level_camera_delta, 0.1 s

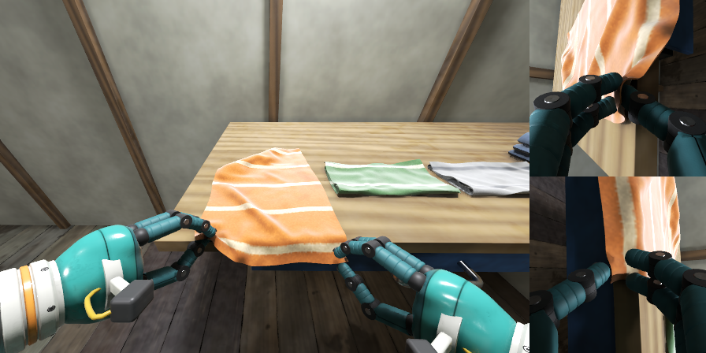R 127 253 159, -50 36 78, 0 -91 42, 13, tips 0 -15 145, 12 14 146, -12 14 146. L -98 222 184, 55 39 74, 0 88 -47, 0, tips 0 7 146, 12 -4 147, -12 -6 147. Base. Head 0 32. Camera 1066, 0 53 85, 100 0 0

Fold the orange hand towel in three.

R500504505500500500528t500486500i500514500m500515500 L500500500500500500500t500484492i500513494m500512494 B500500500 E500499
